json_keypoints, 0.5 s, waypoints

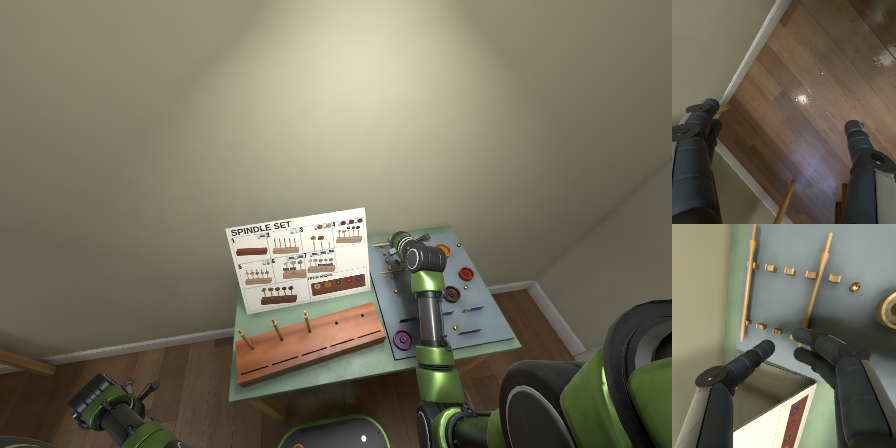R 582 -291 917, 35 -13 -93, -90 -31 -30, 18, tips 0 -18 145, 12 17 147, -12 17 146. L 322 558 681, 30 29 -91, -71 -57 -42, 126, tips 0 75 145, 12 -74 147, -12 -74 147. Base. Head -9 49. Camera 110 -11 1657, 65 -10 -75, -15 -99 0
{"right": {"points": [539.5, -275.9, 1028.4, 599.4, -285.3, 923.0, 564.8, -297.3, 911.4], "thumb": [0.0, -18.3, 145.2], "index": [11.5, 17.3, 147.1], "middle": [-11.5, 17.2, 146.0]}, "left": {"points": [286.1, 523.4, 789.8, 270.4, 516.5, 650.4, 373.7, 600.0, 711.1], "thumb": [0.0, 75.2, 145.4], "index": [11.5, -74.1, 146.5], "middle": [-11.5, -74.1, 146.5]}, "base": [0.0, 0.0, 0.000], "head": [-0.152, 0.850]}

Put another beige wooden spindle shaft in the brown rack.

{"right": {"points": [637.8, -323.8, 1007.2, 671.0, -327.3, 890.4, 633.0, -330.2, 885.9], "thumb": [0.0, -17.6, 145.2], "middle": [-11.5, 16.4, 145.9]}, "left": {"points": [286.2, 523.3, 789.7, 270.5, 516.5, 650.2, 373.8, 600.0, 711.1]}, "base": [0.0, -0.1, 0.000]}
